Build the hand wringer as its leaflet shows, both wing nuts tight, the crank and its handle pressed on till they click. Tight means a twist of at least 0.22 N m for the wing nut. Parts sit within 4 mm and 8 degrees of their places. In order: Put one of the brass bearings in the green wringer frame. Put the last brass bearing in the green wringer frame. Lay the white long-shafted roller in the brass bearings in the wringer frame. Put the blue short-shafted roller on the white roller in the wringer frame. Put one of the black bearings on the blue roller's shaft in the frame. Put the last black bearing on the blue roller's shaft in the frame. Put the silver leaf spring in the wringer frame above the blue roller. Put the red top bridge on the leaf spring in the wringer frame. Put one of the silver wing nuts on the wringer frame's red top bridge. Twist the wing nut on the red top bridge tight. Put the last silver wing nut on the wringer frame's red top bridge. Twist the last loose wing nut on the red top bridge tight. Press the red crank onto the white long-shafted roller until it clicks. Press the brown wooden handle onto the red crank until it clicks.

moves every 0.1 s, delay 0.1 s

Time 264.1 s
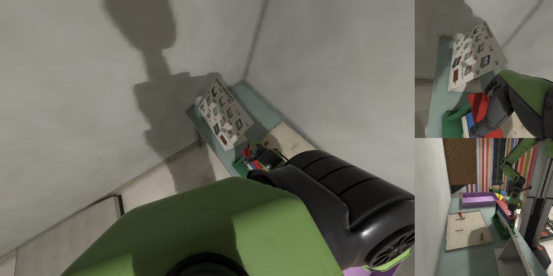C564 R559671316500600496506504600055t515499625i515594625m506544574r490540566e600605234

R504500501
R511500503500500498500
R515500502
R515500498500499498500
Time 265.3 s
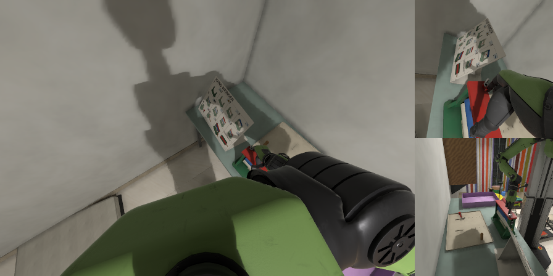C564 R564671308500600493502507600056t515499625i512597624m506544574r490540566e610594235

R484500506502501502500i504496502
R487500512502501501500
R493501515501502499500i503501500
R500501515501502498500i503503499
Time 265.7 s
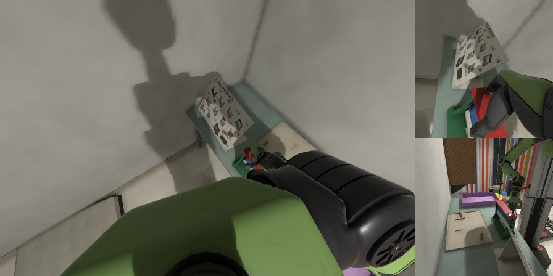C564 R559671313498600496504504600052t515499625i514588627m506544574r490540566e603601233

R506501513501501498500i502505499
R511501510500501497500i501508499
R515501504i499509499
R516500498500500498500i499508498
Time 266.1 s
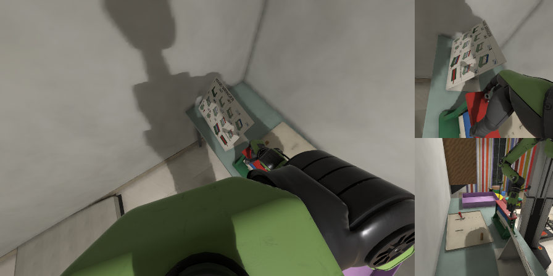C564 R562671317501600497506503600053t515499625i518590626m506544574r490540566e602603236

R515500493499499499500
R511500488498498500500i498502499
R505499485498498501500
R499499485498499501500i497497501
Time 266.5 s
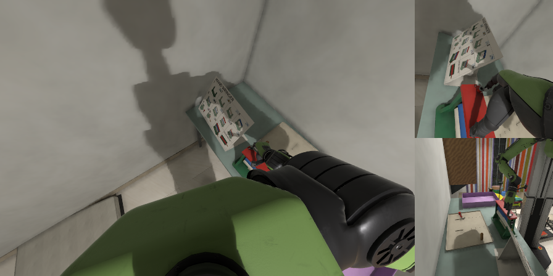C564 R567671313502600495504505600058t515499625i518600624m506544574r490540566e609596237

R493500487499499502500i497494501
R488500490500499503500i497492502
R485500495i500490502
R483500501501500502500i502491502
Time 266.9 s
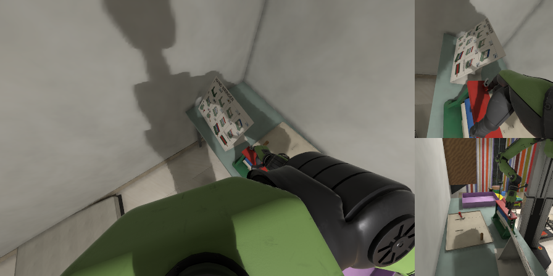C564 R564671309499600493502507600057t515499625i511599624m506544574r490540566e609594235

R482500507502500502500i504493502
R485501511502501500500
R492501514501501499500i504501500
R500501514501501498500i503505499
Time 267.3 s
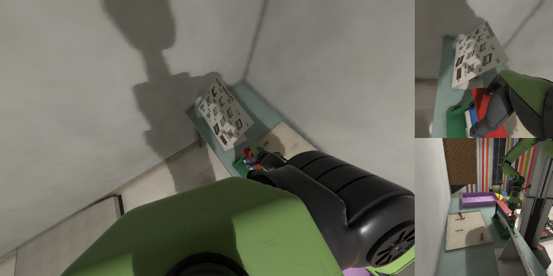C564 R559671313498600496505504600052t515499625i514587626m506544574r490540566e603602232

R508501512501501498500i502506499
R512501509500501498500i501508499
R514501503500500497500i500508499
R515500498i499507499
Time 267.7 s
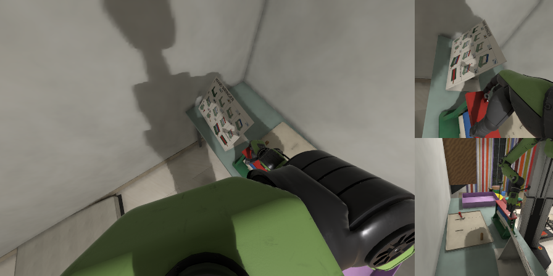C564 R562671317501600497506503600053t515499625i518591626m506544574r490540566e602603235

R514500492499499499500i498506499
R511500488498499500500
R506499486498499501500i497499500
R499499485498498502500
